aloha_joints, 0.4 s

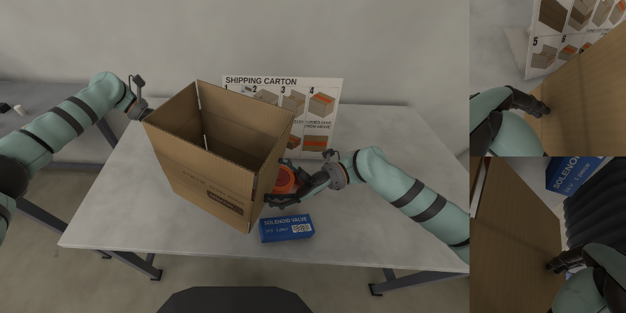R joints 26 55 -30 112 148 -73 167, 379 -95 226, 21 95 23, -61 31 -73, 81, tips 13 -8 103, 18 83 106, 3 90 105. L joints 64 49 -49 65 149 -98 67, 523 155 225, -67 -67 -32, -66 33 68, 81, tips 12 9 103, 17 -83 106, 4 -89 106. Torso joints 276. Base. Head 0 45. Camera 121 0 620, 64 0 -77, 0 -100 0
[1.108, 0.859, -0.848, 1.135, 2.603, -1.702, 1.162, 1.00, 0.012, 0.009, 0.103, 0.017, -0.083, 0.106, 0.004, -0.089, 0.106, 0.452, 0.962, -0.523, 1.955, 2.581, -1.279, 2.917, 1.00, 0.013, -0.008, 0.103, 0.018, 0.083, 0.106, 0.003, 0.090, 0.105, 0.276, 0.000, 0.000, 0.000, -0.001, 0.781]

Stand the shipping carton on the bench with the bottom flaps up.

[1.102, 0.859, -0.848, 1.161, 2.594, -1.684, 1.167, 0.84, 0.016, 0.006, 0.103, 0.020, -0.075, 0.107, 0.004, -0.089, 0.106, 0.462, 0.950, -0.528, 1.954, 2.572, -1.269, 2.921, 0.84, 0.018, -0.006, 0.103, 0.019, 0.074, 0.107, 0.003, 0.091, 0.105, 0.276, 0.000, 0.030, 0.003, -0.001, 0.781]
